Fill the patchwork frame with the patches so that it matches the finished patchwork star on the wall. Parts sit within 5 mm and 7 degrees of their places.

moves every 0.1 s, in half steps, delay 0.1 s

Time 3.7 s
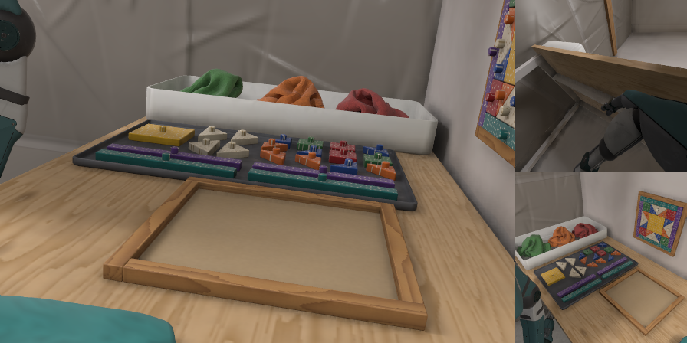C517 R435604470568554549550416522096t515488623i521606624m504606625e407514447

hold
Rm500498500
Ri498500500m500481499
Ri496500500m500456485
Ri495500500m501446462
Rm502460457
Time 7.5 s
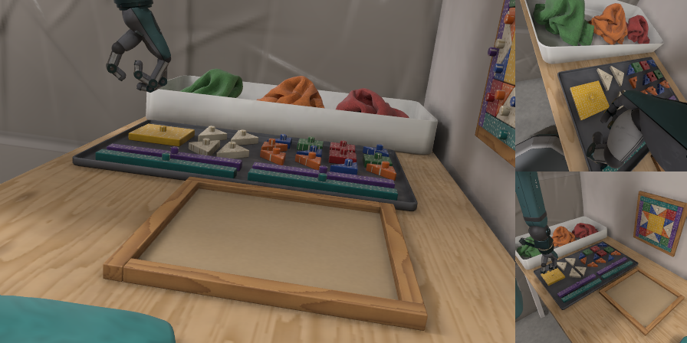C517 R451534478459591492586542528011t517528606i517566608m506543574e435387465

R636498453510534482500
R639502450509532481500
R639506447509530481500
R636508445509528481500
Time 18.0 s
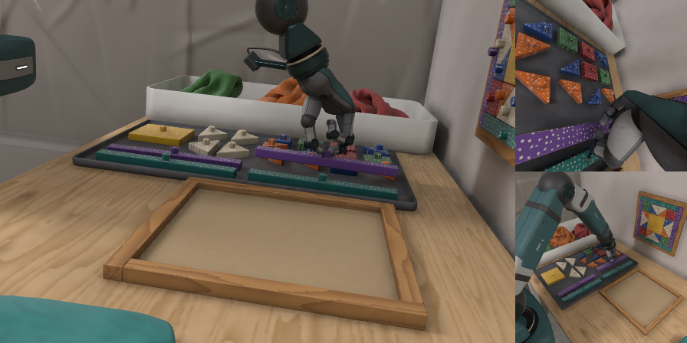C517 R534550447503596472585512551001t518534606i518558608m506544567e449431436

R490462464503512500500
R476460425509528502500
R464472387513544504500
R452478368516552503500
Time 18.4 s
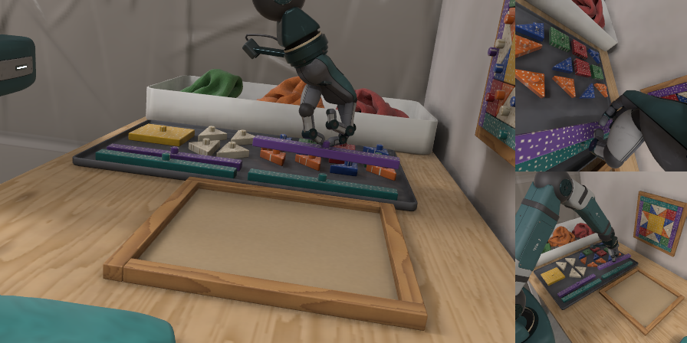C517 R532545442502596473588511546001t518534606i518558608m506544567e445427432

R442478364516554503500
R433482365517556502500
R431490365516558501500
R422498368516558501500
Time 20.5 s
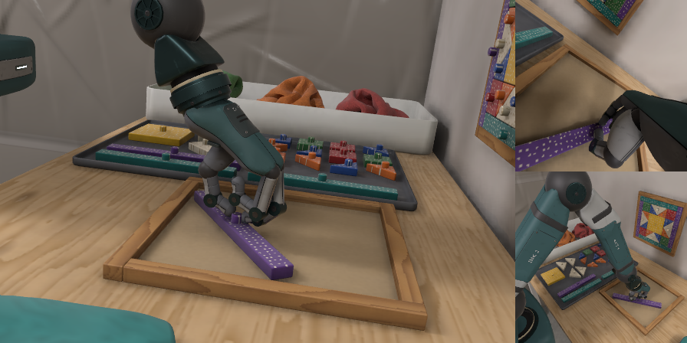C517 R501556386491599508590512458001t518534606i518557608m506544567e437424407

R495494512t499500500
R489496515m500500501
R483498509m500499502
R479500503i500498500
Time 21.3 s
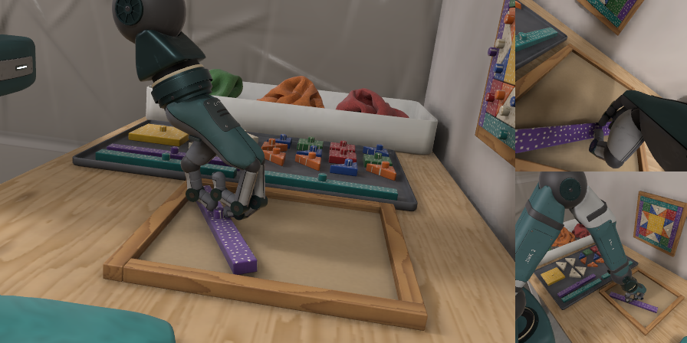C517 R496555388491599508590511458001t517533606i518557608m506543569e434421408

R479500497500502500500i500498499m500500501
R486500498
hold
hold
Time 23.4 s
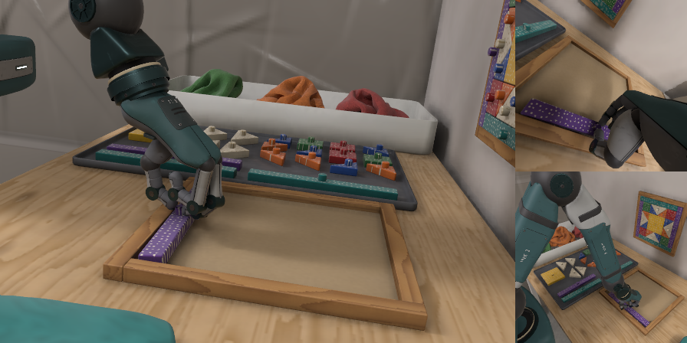C517 R484556387491599508588511454001t517534606i519557608m507543570e430419407

R497496500500502500500m500501498
R494496500501504499500t500502499
R494498500503506500500i500498499
R496502499t500502499m500500499
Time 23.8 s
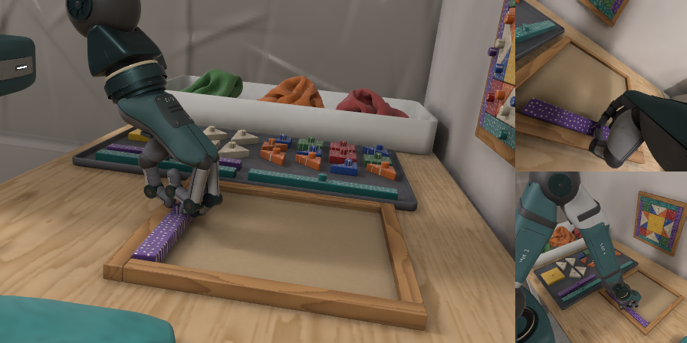C517 R483555387492599509587511452001t518534606i519557608m507544569e430418407

R497504500
R497504500
hold
hold
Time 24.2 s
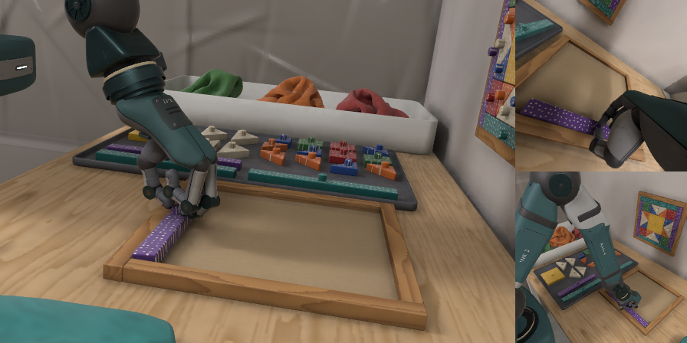C517 R483556387492599510586512451001t518534606i519557608m507544568e430419407

hold
Rt500501500i500499500
Rt500499500i500499500
Rt500497500i500502500
Rt500495501i500504500
Ri499508500m500500502
Rt500497500m500500504
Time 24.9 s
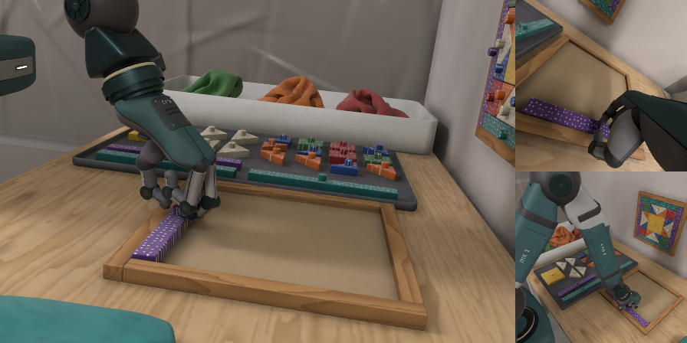C517 R483556387492599510586512451006t518531606i518560608m507544568e430419407

Ri499503500m500500505
hold
Rm500500502
hold
Rm500500501
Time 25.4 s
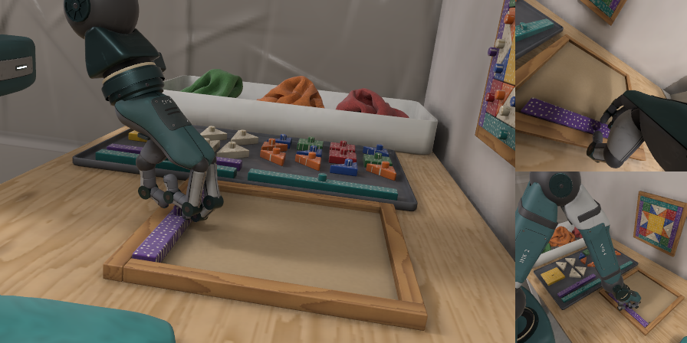C517 R483556387492599510587512451010t518529606i517565608m507544573e430419407

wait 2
R502476504501502499500t500499500i500501499
R502452513507508501500
R502452534524530506500
R503470554542554513500
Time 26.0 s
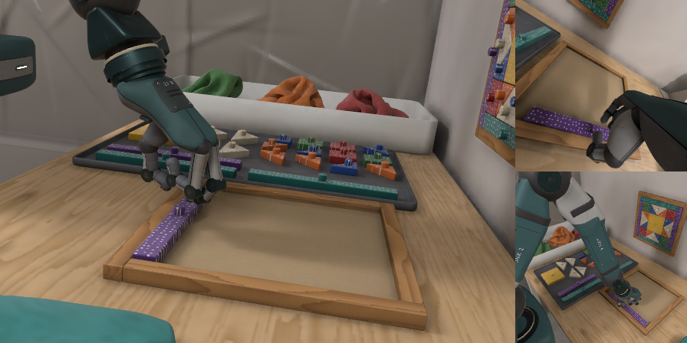C517 R483549389492599514584514448011t518528606i517566607m507544574e426416409

R504484568546568520500
R498486574544574526500
R491488578538578529500
R489490581530578532500
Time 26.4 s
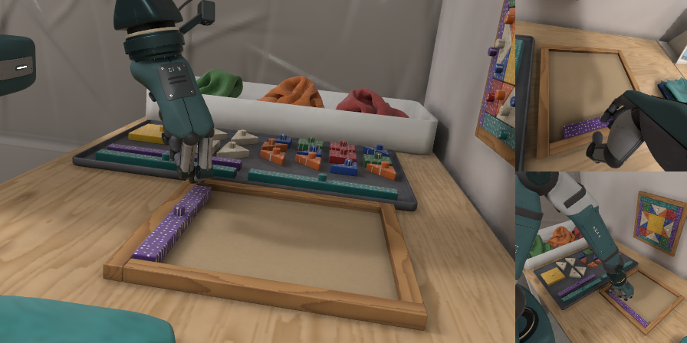C517 R483546402493589544553541426011t518528606i517566607m507544574e423413414

R489494581522578536500
R489496581513580539500
R486498584505580542500
R482502583494578546500
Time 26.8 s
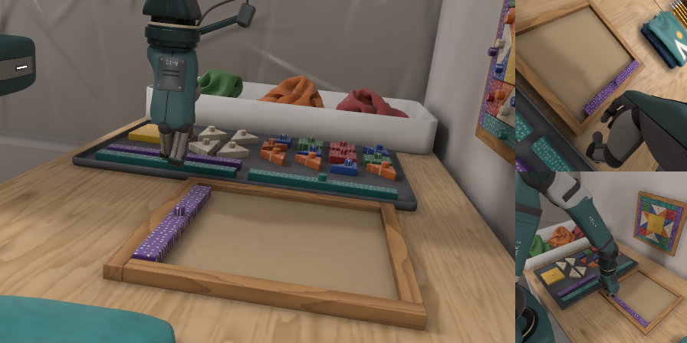C517 R480544421504580560487560421011t518528606i517566607m507544574e425414420

R477508579484574545500
R474512574474572544500
R470514572463568542500
R471516568455562538500
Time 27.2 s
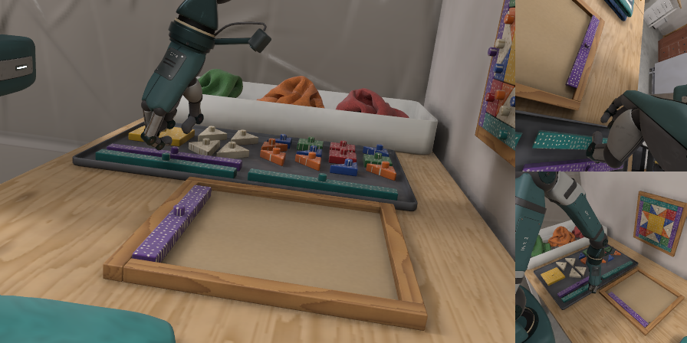C517 R475546438507589544432537436011t518528606i517566607m507544574e432417429

R477522549460544526500
R485528529471528517500
R493520510
R499508501497504503500
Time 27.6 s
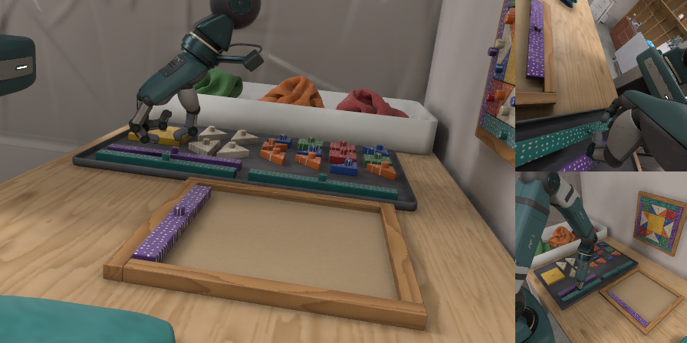C517 R470550447501598519412509454011t518528606i517566607m507544574e440424440

R500502497500500500500
hold
R501500499
hold
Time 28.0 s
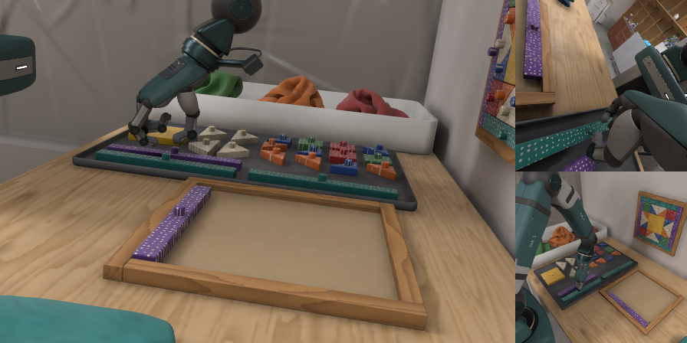C517 R470551446500598518412509454011t518528606i517566607m507544574e442425440

R501506499
R501520499
R501528499500500500500
R501526499
R501516499
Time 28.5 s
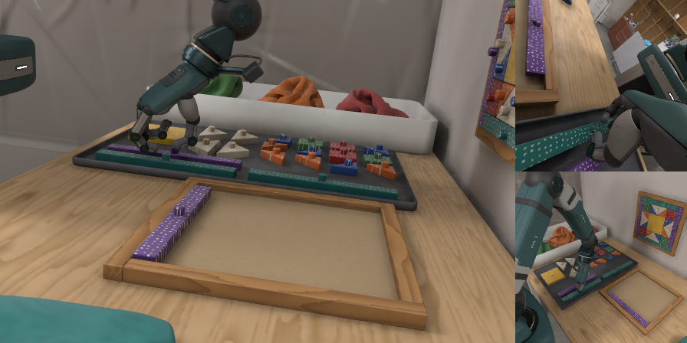C517 R470554446500598519412509454011t518528606i517566607m507544574e444427441

R500508500
hold
hold
Rt500505500i501496500
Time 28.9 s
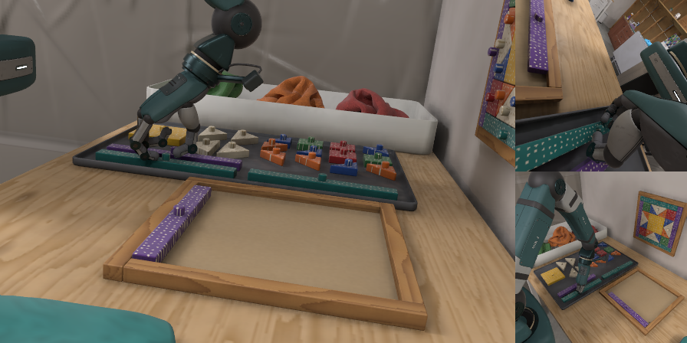C517 R470556446500598519412509454011t518528606i517566607m507544574e445429441

hold
Ri500496500
Ri500496500
Rt500501500i500496500
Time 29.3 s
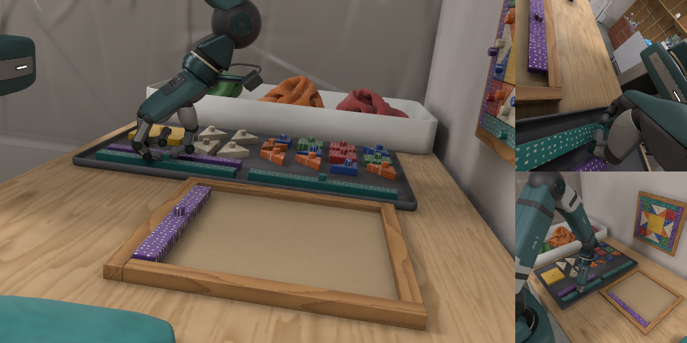C517 R470556446500598519412509454004t518533606i518562607m507544574e445429441

Rt500498500i501496500
Rt500496500i501496500
Ri501495500
Ri500495500
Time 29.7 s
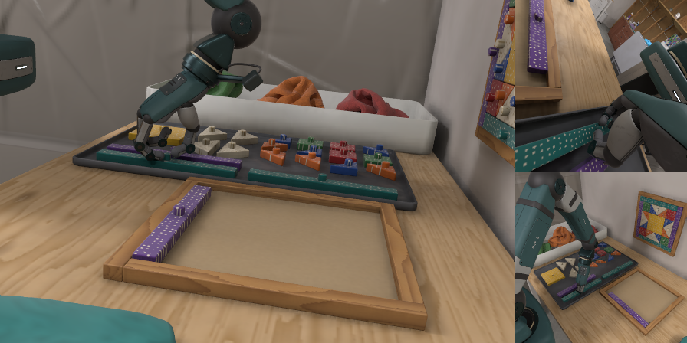C517 R470556446500598519412509454004t518531606i519557608m507544574e445429441

Ri500496500
Rt500502500i500500499
R499498499t500504499i500499499m500500497
R499494499
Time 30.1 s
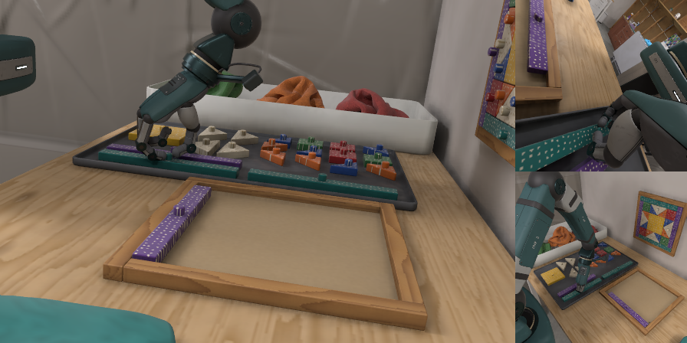C517 R470556446500598519412509454003t518530606i519555608m507544574e445429441

R499488499t500503499i501497498m500500497
R499478499i501496498m500500497
R499466499m500500497
R499468499m500500497
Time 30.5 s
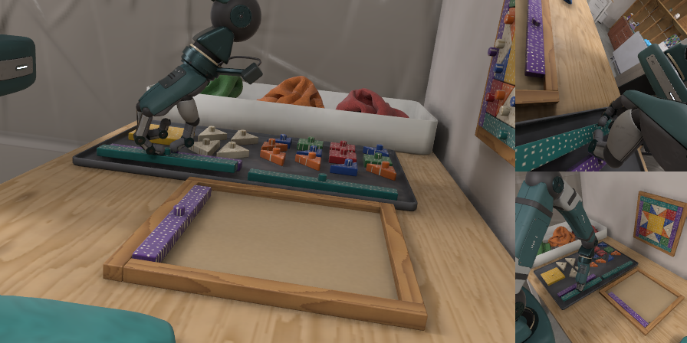C517 R470553446500598519412509454002t518532607i519556609m507544570e443427441

hold
R500496500
hold
hold
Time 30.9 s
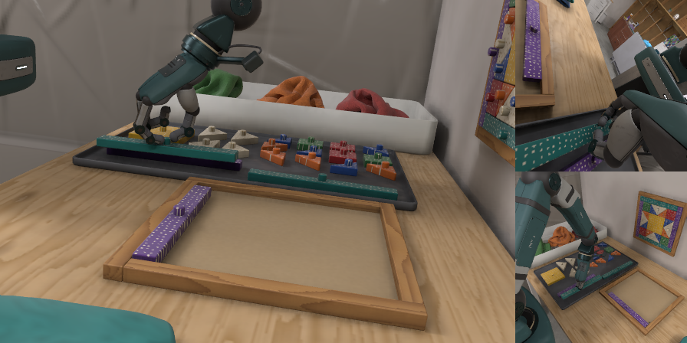C517 R470550446500598519412509454002t518532607i519556609m507544567e441425440

R506476497504496498500
R515456492511490497500
R531448477528472487500
R549456461541452478500
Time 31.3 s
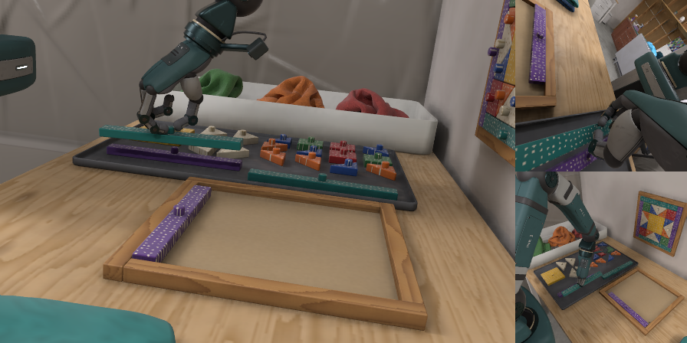C517 R472544445501597524415513450002t518532607i519556609m507544567e438422438

R558462447545438471500
R559464443539432468500
R559464443532428464500
R558466442525426463500
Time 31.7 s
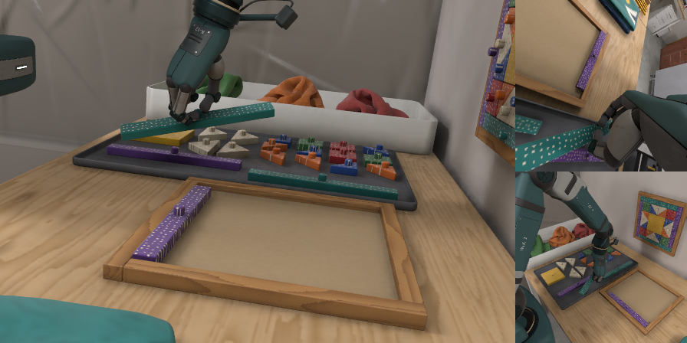C517 R484535435501585553448546428002t518532607i519556609m507544567e431416429

R554472441516424464500
R548478438509422463500
R548486435501422463500
R550496432494422465500
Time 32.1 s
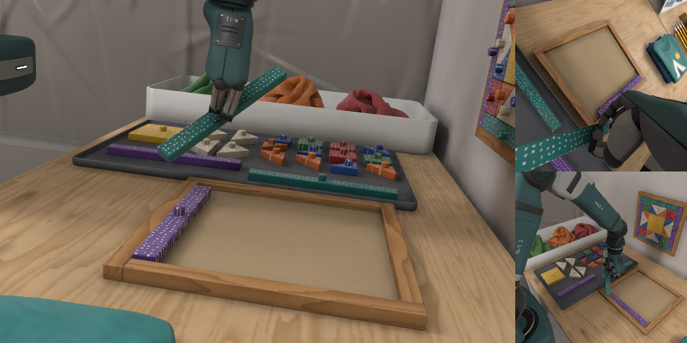C517 R494530423490579560506561421002t518532607i519556609m507544567e427414423

R550508429488422468500
R547516430481422470500
R540524428476422470500
R537530426470422473500
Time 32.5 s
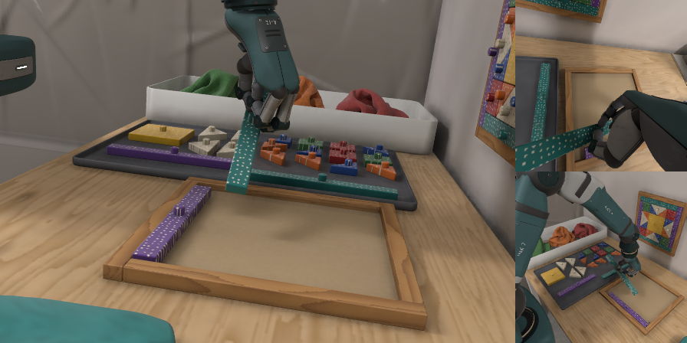C517 R503531410479586547553550432002t518532607i519556609m507544567e428416418

R533534425466424475500
R530534425461428478500
R527534422456430480500
R526534424452432481500
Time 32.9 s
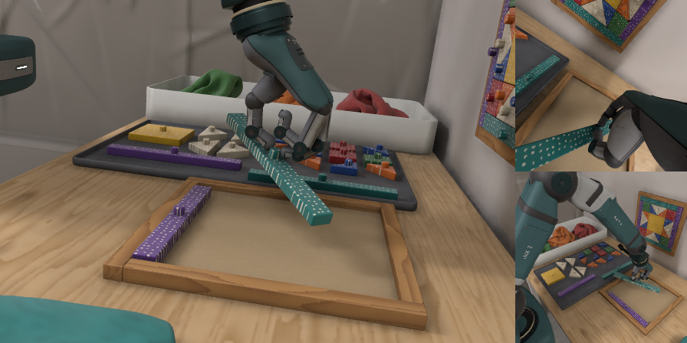C517 R510538394478597513590525463002t518532607i519556609m507544567e433419413

R519542431455442487500
R513552444463456491500
R505560467478476494500
R499560486491492498500
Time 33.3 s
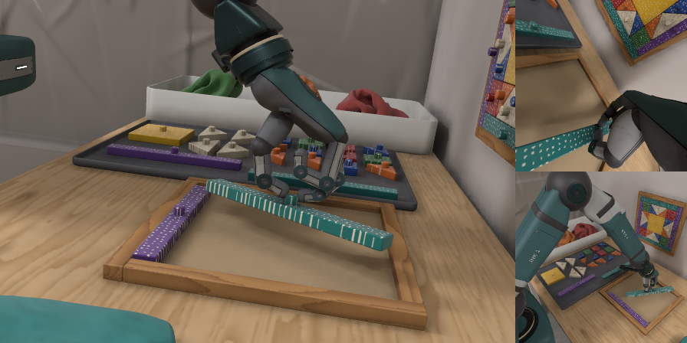C517 R515547377491596474600509500002t518532607i519556609m507544567e438424408

R495546493
R495528493499502499500
R497512494
hold
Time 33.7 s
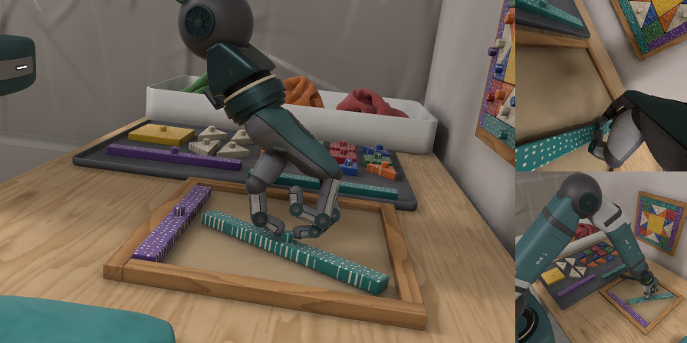C517 R515555376492596473600508501002t518532607i519556609m507544567e443429405

hold
R501500493500502500500t499500499m500500499
R502496483500504500500
R501496474500504500500i500497498m500500501
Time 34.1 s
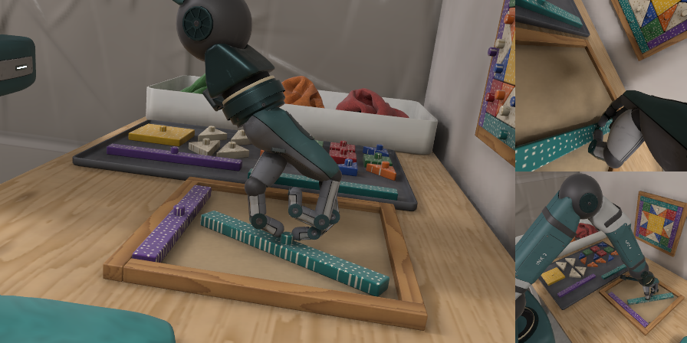C517 R515555375492596473600508500002t518532607i519556608m507544567e443429404

R499496472500506500500
R496498472500506500500m500500502
R493498472500506500500m500500502
R492500474500506500500
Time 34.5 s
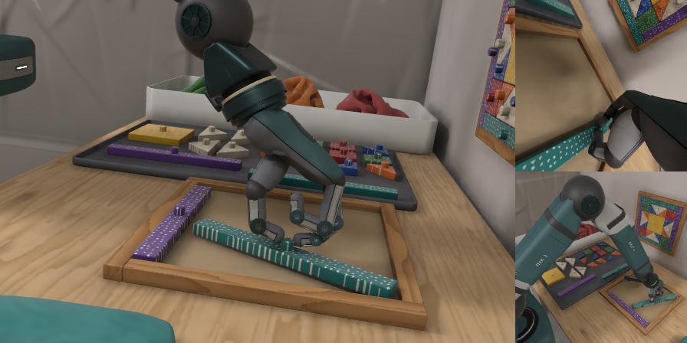C517 R515555370491596473600508497003t517531607i519555608m507544568e443430402

R490502475500506500500
R495502482t501500499m500500501
hold
hold
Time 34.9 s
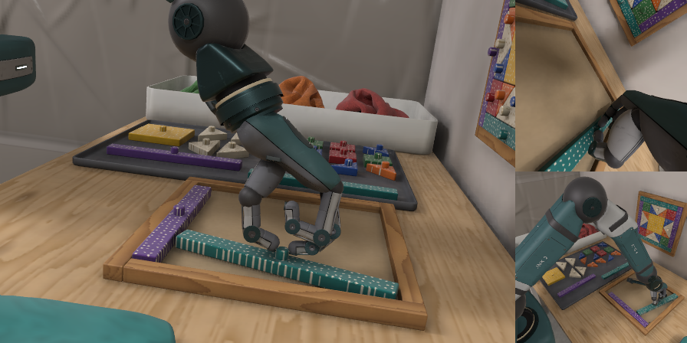C517 R513555365490596474599508493003t517531606i519555608m507544570e442430400

hold
R495498490500502500500t500501500m499500501
R493498481500504500500
R494500473500504500500m500500501
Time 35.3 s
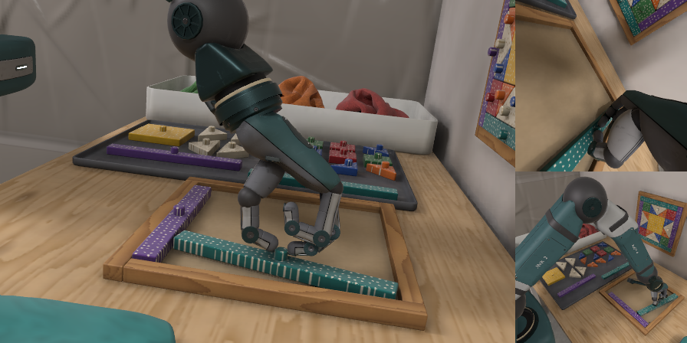C517 R513555364490596474599508492003t517531607i519555608m506544570e442430400

R497502473500504500500i500499499
R496500478500504500500
R496500483500504500500
hold
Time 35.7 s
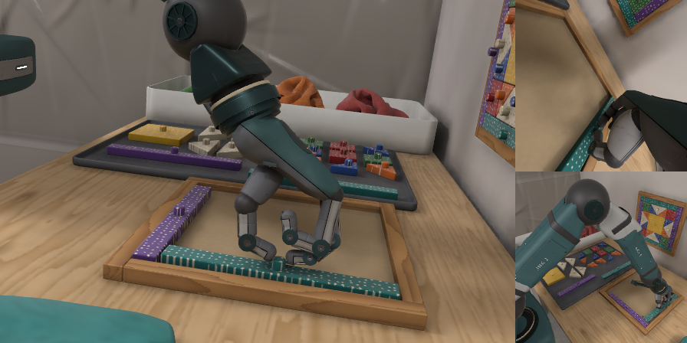C517 R512555359489596474599508489003t517531607i519555607m507544571e442431398

R498504496
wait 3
Ri500499500
Ri500499500
Rt500497500i500502500
Rt500495501i500504500
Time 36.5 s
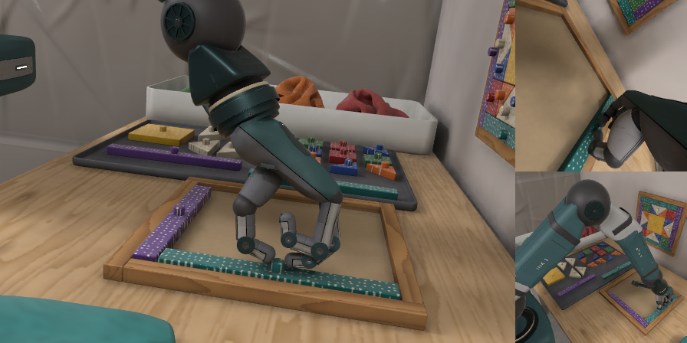C517 R512555358489596474599508489003t518531606i519555607m507544571e442431397

Rt499495500i499505500
Rt500500499i499507500m500500501
Rt500502499m500500502
hold
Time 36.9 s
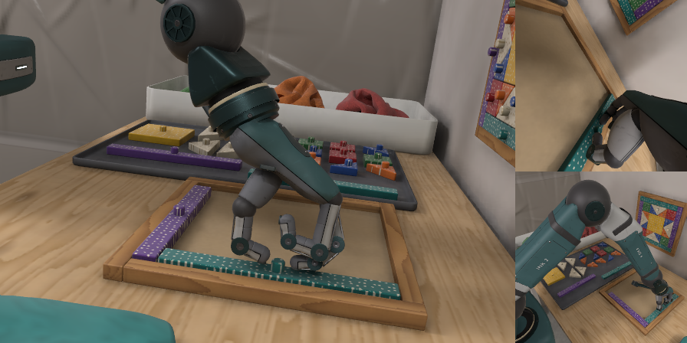C517 R512555358489596474599508489010t517527606i518562607m507544572e442432397

Rm500500502
Ri500501500
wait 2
R497478503t500499500i500501500
R496458513506506500500
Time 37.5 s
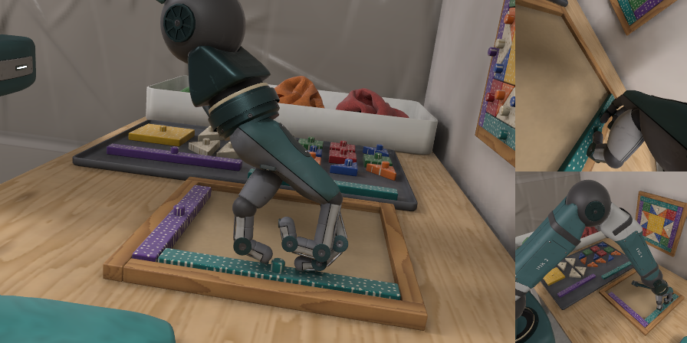C517 R512555358489596474599509489010t517529606i518564607m507544574e442431397

R498456547526526501500
R501468582544546505500
R501476603551560509500
R495480611552566511500
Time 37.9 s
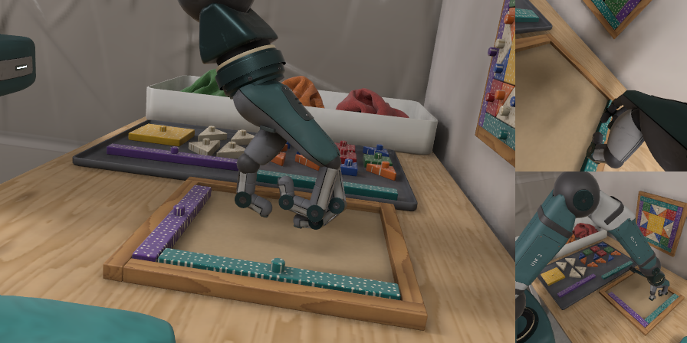C517 R511547371484599497594515469011t517528606i518565607m507544574e438426402

R492486614548570516500
R489490614542572519500
R484492617537574522500
R475492617531576525500
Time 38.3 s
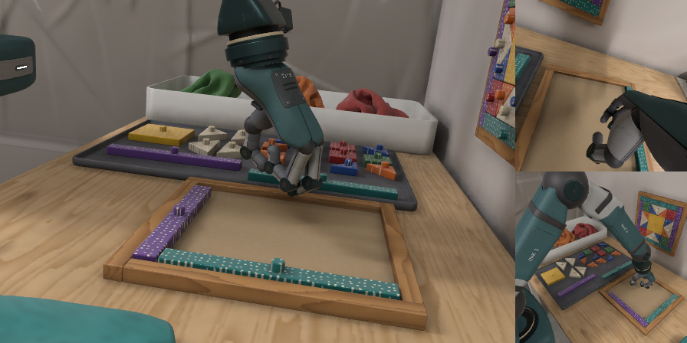C517 R509545392481592533571536440011t517528606i518565607m507544574e437423409

R465496617524578530500
R459500611517578532500
R453502609510578533500
R448506609502578537500
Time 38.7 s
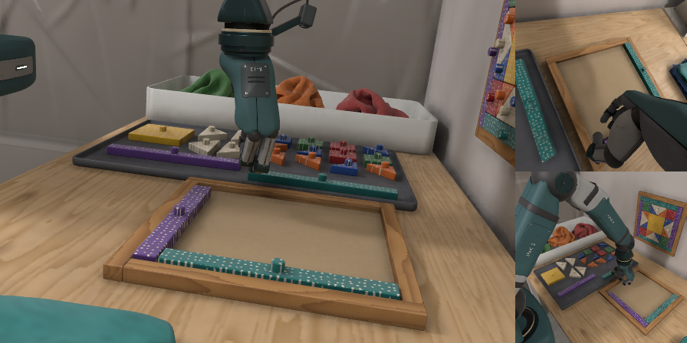C517 R501543419492580559515559421011t517528606i518565607m507544574e437421418

R442510606493576537500
R436512601485574538500
R434512594475572537500
R432514587466570534500
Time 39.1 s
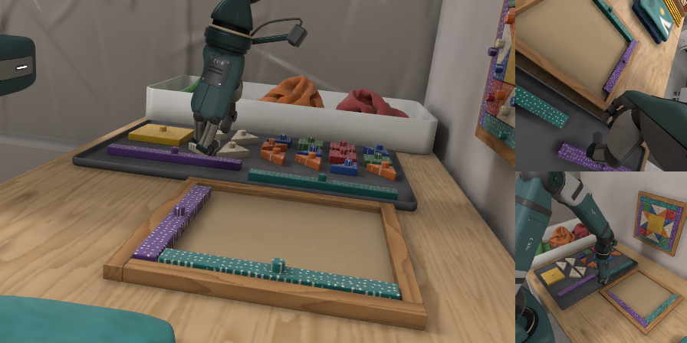C517 R489545441503584554457550425011t517528606i518565607m507544574e437420429

R428514580458566532500
R429514570453558525500
R446518548460542518500
R467524527472526510500
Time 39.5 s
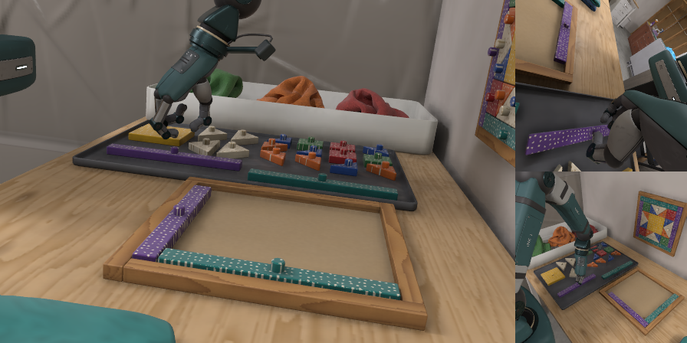C517 R474548456505597524420518443011t517528606i518565607m507544574e438423443

R486518509488512505500
hold
hold
hold
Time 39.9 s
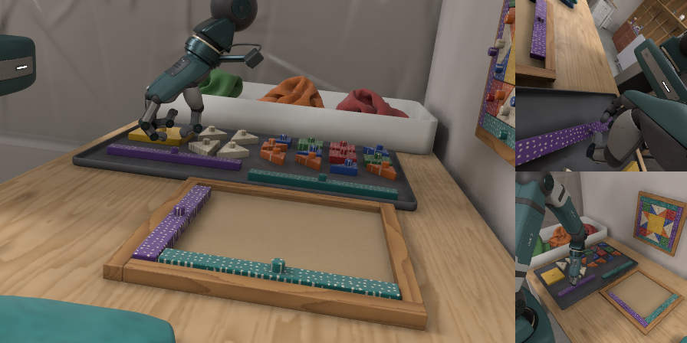C517 R471551458503599515415511448011t517528606i518565607m507544574e440426448

hold
hold
R500512500
R500524500
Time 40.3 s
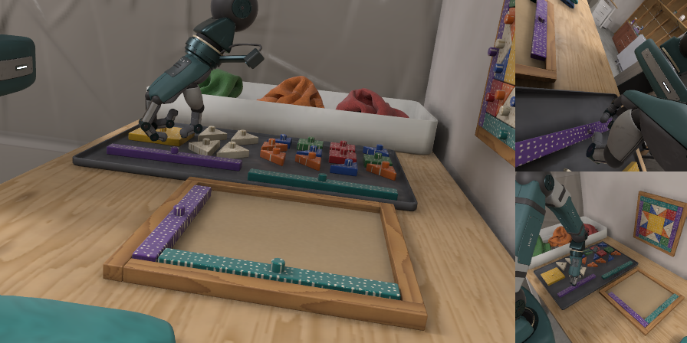C517 R471551458503599515415511448011t517528606i518565607m507544574e441426448

R500526500
R500520500
hold
hold
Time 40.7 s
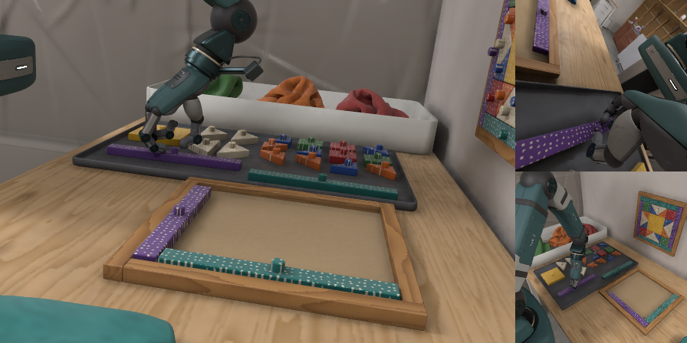C517 R471556458503599515415511448011t517528606i518565607m507544574e443429449

hold
Rt500505500i500495500
hold
Ri500495500
Ri500495500
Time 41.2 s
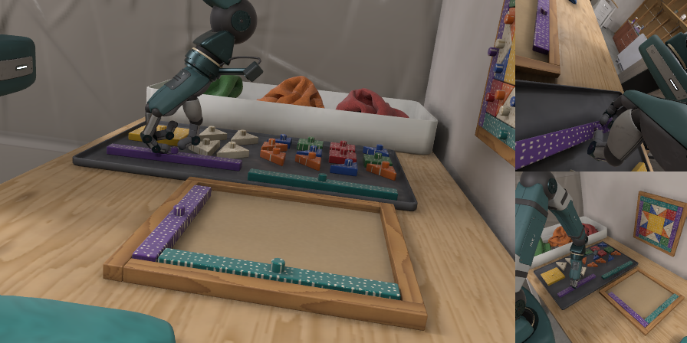C517 R471556458503599515415511448005t517532606i518561608m507544574e443429449

Rt500502500i500495500
Rt500502500i500495500
Rt500499500i500499500
Rt501501499i501498498m500500498
Rm500500497
Rt500503499i500497499m500500497
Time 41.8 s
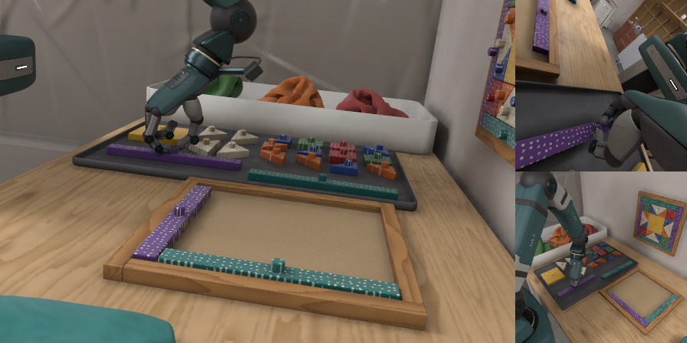C517 R471556458503599515415511448002t518533606i519557608m507544573e443429449

Ri500497499m500500497
Rm500500497
R500496500m500500497
R500488500
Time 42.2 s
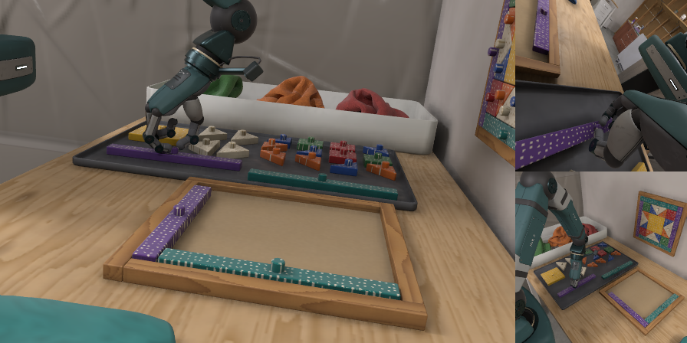C517 R471556458503599515415511448001t518534606i518557608m507544569e443429449

R500476500
R500464500
R500466500
R501480499
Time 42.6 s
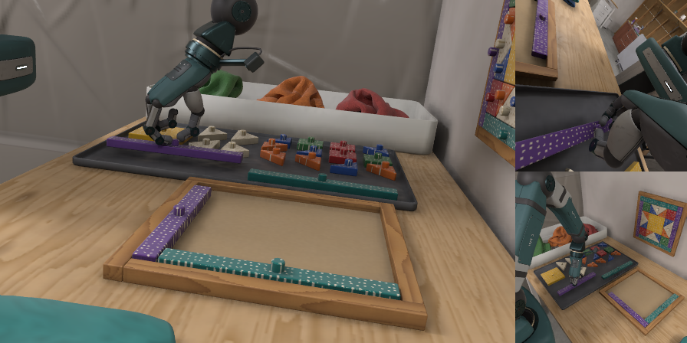C517 R471552458503599515415511448001t518534606i518557608m507544567e441427448

hold
hold
hold
R508478497507494498500
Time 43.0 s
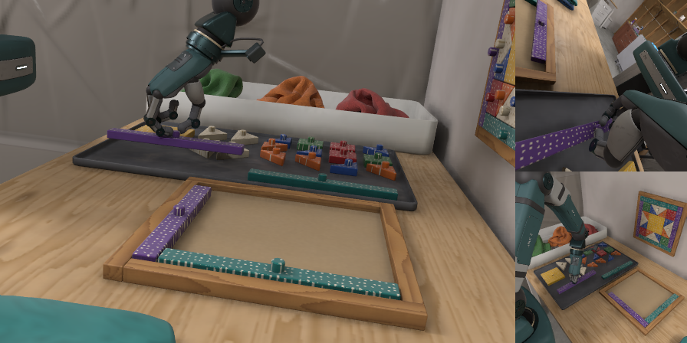C517 R472549458503599516415511448001t518534606i518557608m507544567e439425447

R522456488515486495500
R549446466532468486500
R572450444545450476500
R584454428545436468500
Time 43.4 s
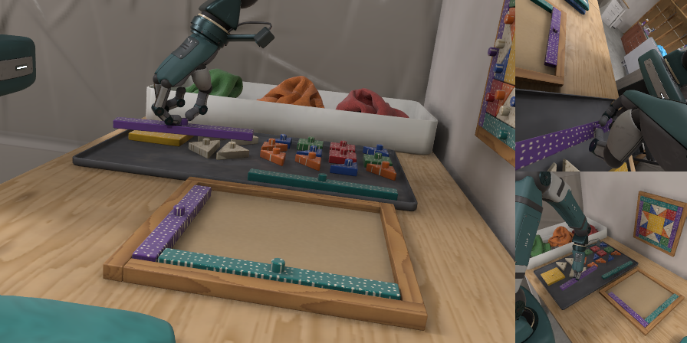C517 R475543456504597523419517444001t518534606i518557608m507544567e435421442

R584456422538430461500
R582460421527426457500
R582468418518424457500
R582482409506422457500
